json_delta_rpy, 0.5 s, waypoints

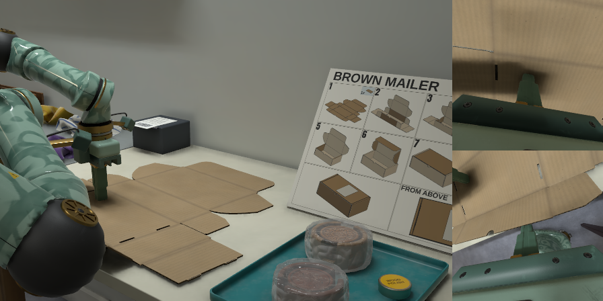R 355 -53 842, 27 31 -91, 19 -95 -26, 0. L 487 149 796, 1 0 -100, 19 -98 0, 0. Base. Camera 219 -890 1196, 46 84 -28, 88 -47 0

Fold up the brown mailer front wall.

{"right": {"position": {"x": 34.6, "y": 8.2, "z": 12.3}, "rotation": {"roll": 0.3, "pitch": -0.4, "yaw": -0.1}}, "left": {"position": {"x": -3.0, "y": -0.4, "z": -4.6}, "rotation": {"roll": -0.1, "pitch": 0.5, "yaw": -0.1}}, "base": {"forward": 0.0, "left": -0.6, "turn_left": 0.0}}
